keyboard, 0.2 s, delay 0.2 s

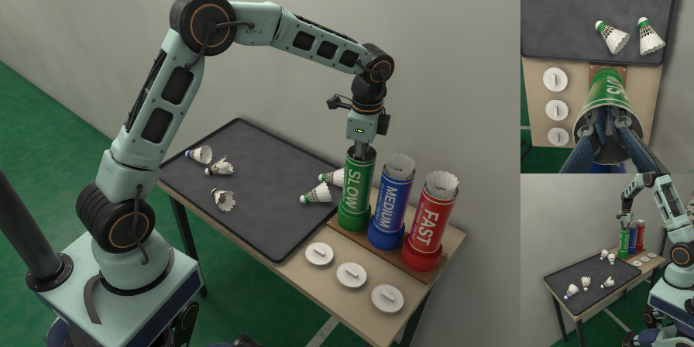R 199 657 742, 1 100 0, 42 0 91, 6. Camera 845, -4 66 75, 100 6 0

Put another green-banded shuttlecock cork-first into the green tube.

> z2
